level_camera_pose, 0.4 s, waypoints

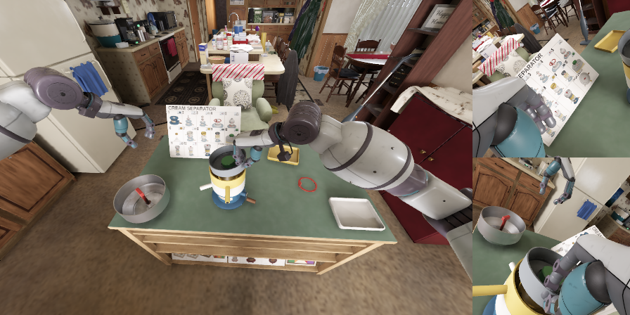R 27 420 393, -12 99 7, -86 -14 50, 0, tips 21 51 152, 32 63 153, 5 64 154. L -361 373 476, 0 100 0, -50 0 -86, 47, tips 21 -24 153, 30 -91 154, 6 -92 154. Base. Head 0 45. Camera 1458, 0 71 71, 100 0 0
R507605348488599507414486550000t500500500i500500500m500500500 L410593369500600500450500414047t500500500i500500500m500500500 B500500500 E500500

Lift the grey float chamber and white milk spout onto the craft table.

R507606348487599507414486550000t505529487i497481490m502488493 Lm500501500
